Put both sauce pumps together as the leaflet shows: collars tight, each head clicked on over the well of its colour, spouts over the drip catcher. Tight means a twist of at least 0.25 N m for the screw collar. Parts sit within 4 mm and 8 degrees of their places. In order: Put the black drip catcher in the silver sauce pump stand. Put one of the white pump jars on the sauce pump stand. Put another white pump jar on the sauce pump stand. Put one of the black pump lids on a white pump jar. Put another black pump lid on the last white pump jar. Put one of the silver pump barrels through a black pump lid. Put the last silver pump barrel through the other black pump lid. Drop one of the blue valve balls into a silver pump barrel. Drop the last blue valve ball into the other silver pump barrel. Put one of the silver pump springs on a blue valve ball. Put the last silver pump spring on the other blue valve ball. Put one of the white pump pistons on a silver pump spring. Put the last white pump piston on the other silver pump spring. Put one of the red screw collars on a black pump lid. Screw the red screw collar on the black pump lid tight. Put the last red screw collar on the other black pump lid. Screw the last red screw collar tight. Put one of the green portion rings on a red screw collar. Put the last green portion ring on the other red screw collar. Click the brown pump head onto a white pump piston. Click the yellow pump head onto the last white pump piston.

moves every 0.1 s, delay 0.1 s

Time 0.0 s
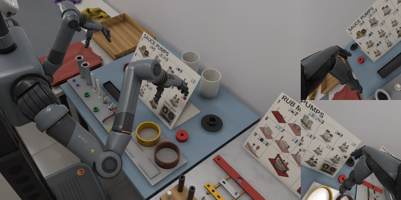C547 R524712458499600501587500550096t517487622i529606624m506607625r482607621e468710377 L439712548498600498413497450096t517513622i529394623m506393625r482393621e373735512

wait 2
Rr501490501
Rr504458495
Rr505437468
Rr504449448
Rr501477454
hold
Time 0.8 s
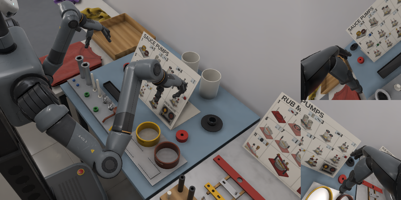C547 R524712458499600501587500550096t517487622i529606624m506607625r487544591e468710377 L439712548498600498413497450096t517513622i529394623m506393625r482393621e373735512

Rr500500492
hold
R496501504t500503501i500499500m500499500
R489503510501499501500t500508502i500496501m500496500r500500498
R480505517501498501500t500503501i500499500m500498500r500500501
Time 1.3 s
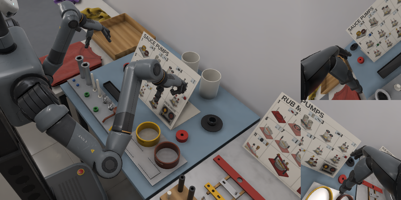C547 R523712459499600502587500550096t517488622i529605624m506606625r487540567e468710378 L439712548498600498413497450096t517513622i529394623m506393625r482393621e373735512

R471507524501497502500t500513503i499493502m500491500r500500499
R467508527501497502500t500501500i500497501m500497500r500500501
R466507527502497502500t500503501i500497501m500499500
R466507527502497502500t500511501i500493501m500497501r500500499
R465508528502497503500t500499500i500499500m500499500r500500501
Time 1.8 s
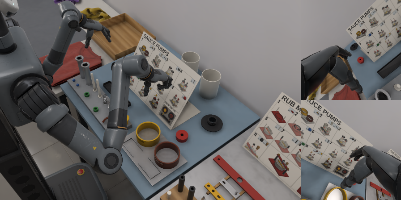C547 R508715471496600504584501554087t517496624i528600625m506601625r487540567e467714383 L439712548498600498413497450096t517513622i529394623m506393625r482393621e373735512

R465509528502497503500t500509501i500496501m500493500r500500499
R465509528502497502500t500494498i500502499m500499499r500500501
R466511528502497502500t500498498i500499499m500496500
R468514527502497502500t500496498m500496500
R469518526501498502500t500502499i500498499m500495500
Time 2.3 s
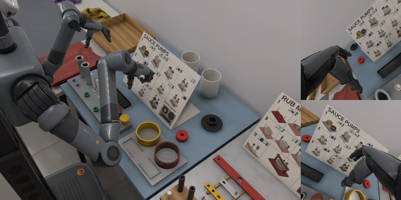C547 R488721487492599507581503558080t517499624i528596625m506595625r487540567e464719394 L439712548498600498413497450096t517513622i529394623m506393625r482393621e373735512

R470521526501499502500t500504500i500496500
R472524527501499502500t500504500i500495500m500498500
R474527527t500507501m500496500r500500499
R475528527501500502500t501517500i499493500m500491499r500500497
R476527526t500502500i500499500m500499500r500500499e492506514
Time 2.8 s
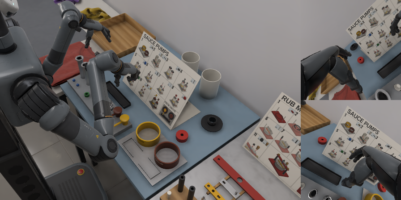C547 R473734502489599508580504560068t517505624i528590625m506589625r487540566e460724403 L439712548498600498413497450096t517513622i529394623m506393625r482393621e373735512

R479523522501500501500t500506500i500495500m500497500r500500499
R483518517501500501500t499493500i500501500m500503501r500500502
R490510511
R496504504m500502500
hold
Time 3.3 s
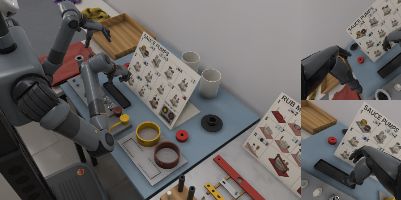C547 R464743511487599509580505560064t516507624i527588625m506588625r487540567e457725408 L439712548498600498413497450096t517513622i529394623m506393625r482393621e373735512

hold
R500501500t500498500
R499506501t501500500i500499500m500499500
R497513502500500499500t501506500i500497500m500496500r500500498
R495521503500500498500t500499500i500500499m500499500r500500499
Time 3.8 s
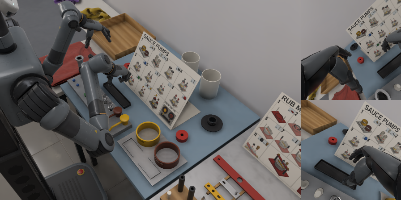C547 R463745511487599509580505560065t517506624i527588625m506588625r487540567e456726407 L439712548498600498413497450096t517513622i529394623m506393625r482393621e373735512

R494526504501501498500t500507500i500495500m500495500r500500499
R494527504501501498500t500499499i500499500m500501500r500500501
R495526503m500501500
R496522502500500499500e498501498
R497519502t500499500i500501500
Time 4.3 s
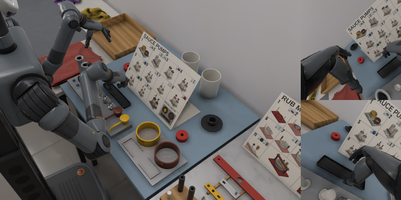C547 R461758513490599510581502559061t517508623i527585625m506586625r487540566e453728406 L439712548498600498413497450096t517513622i529394623m506393625r482393621e373735512

R499517501
R498517500
R499513500
R499510500
hold
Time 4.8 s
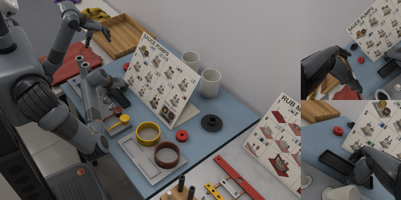C547 R460767514491599510581502559062t517508623i527586625m506586625r487540567e451728405 L439712548498600498413497450096t517513622i529394623m506393625r482393621e373735512

R500502499
hold
hold
R500500500t500503500i500497500m500497500
Rt500505500i499495500m500495500
Rt500505500m500495500
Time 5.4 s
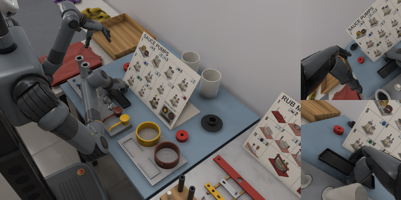C547 R460768514490599510581502559058t517510623i527584625m506585625r487540567e451728405 L439712548498600498413497450096t517513622i529394623m506393625r482393621e373735512

Rt500505500i500495500m500495500
Rt500504500i500495500m500495500
Rt500504500i500495500m500495500
Rt500504500i500495500m500495500
Ri500495500m500495500
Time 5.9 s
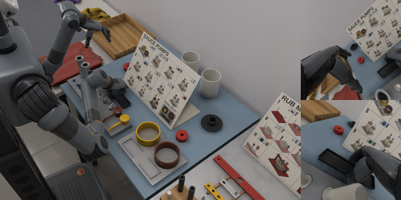C547 R460768514490599510581502559044t517516624i526576625m506577625r487540567e451728405 L439712548498600498413497450096t517513622i529394623m506393625r482393621e373735512

Ri500498500m500498500
Rt501513498i500495499m500495498r500500498
Rt501522495i499491498m500491497r500500497
Rt502524495i499490498m500490497
Rt502524495i499487498m500488497r500500497
Rr500500497
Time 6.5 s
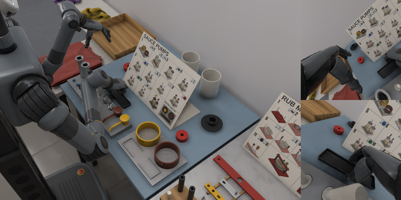C547 R460768514490599510581502559040t517518623i526575625m506575624r487540564e451728405 L439712548498600498413497450096t517513622i529394623m506393625r482393621e373735512

hold
Rr500500497
hold
hold
R500496500r500501498e501496500 L500496500e500497500
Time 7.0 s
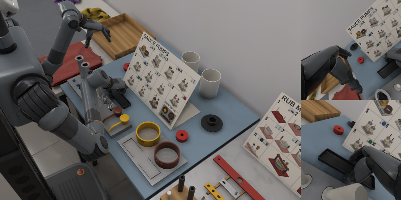C547 R460768514490599510581502559040t517518623i526575625m506575625r487540559e451728405 L439712548498600498413497450096t517513622i529394623m506393625r482393621e373735512

R500490500e501490500 L500490500e500491500
R500484500e501484500 L500484500e500484500
R499478500r500501499e501480500 L499479500e501480501
R499473500e501479500 L499474499e505478503
R500475500e500479500 L500475499e504479502
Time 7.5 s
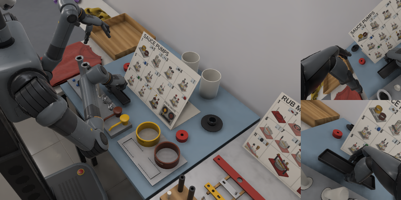C547 R460758514491599510581502559040t517518623i526575625m506575625r487542557e452720405 L439702548498600498413497450096t517513622i529394623m506393625r482393621e375726513

R500477500e500479500 L500477500e502479501
R500479500e500479500 L500479500e500479500
R500479500e500479500 L500479500e500479500
R500479500e500479500 L500479500e500479500
R500479500e500479500 L500479500e499479500
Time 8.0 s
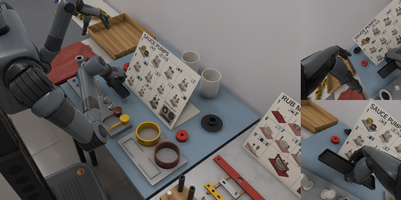C547 R460748514491599510581502559040t517518623i526575625m506575625r487542557e452711405 L439691548498600498413497450096t517513622i529394623m506393625r482393621e375717513

R500480500e500479500 L500480500e498479499
R500479500e500479500 L500480500e499479499
R500479500e500479500 L500480500e499480499
R500479500e500479500 L500479500e500479500
R500479500e500479499 L500479500e499479500
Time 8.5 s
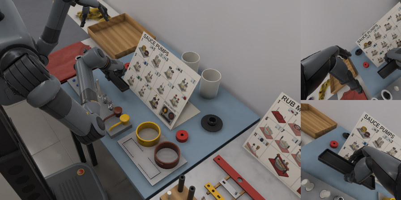C547 R460736514490599510581502559040t517518623i526575625m506575625r487542557e452700405 L439680548498600498413497450096t517513622i529394623m506393625r482393621e375706513

R499482499e499479499 L499483500e496480498
R499489499e499483499 L499489500e494485496
R500496500
hold
hold
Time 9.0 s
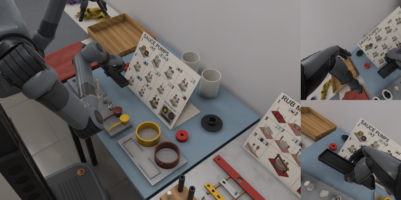C547 R460730514491599510581502559040t517518623i526575625m506575625r487542557e452691405 L438674548498600498413497450096t517513622i529394623m506393625r482393621e373697512

L501499500
hold
R500499497
R503500490
R506502481
